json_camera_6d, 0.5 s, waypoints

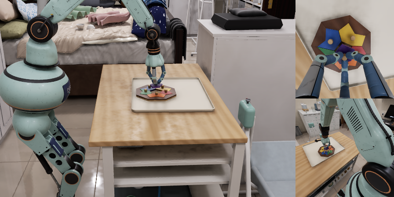R 43 -85 1736, 8 90 44, 77 23 -60, 9, tips 0 -13 146, 10 6 145, -11 6 145. Base. Camera 661, 1 -92 -39
{"arm": {"position": [0.043, -0.085, 1.736], "rotation": [0.637, -0.382, 0.669, 0.767, 0.226, -0.601], "gripper": 0.009, "thumb": [0.000, -0.013, 0.146], "index": [0.010, 0.006, 0.145], "middle": [-0.011, 0.006, 0.145]}, "base": [0.000, 0.000, 0.000]}

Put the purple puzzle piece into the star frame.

{"arm": {"position": [0.041, -0.065, 1.744], "rotation": [0.637, -0.380, 0.671, 0.768, 0.229, -0.598], "gripper": 0.000, "thumb": [0.000, -0.001, 0.140], "index": [-0.003, -0.003, 0.136], "middle": [0.003, -0.002, 0.137]}, "base": [0.000, 0.000, 0.000]}
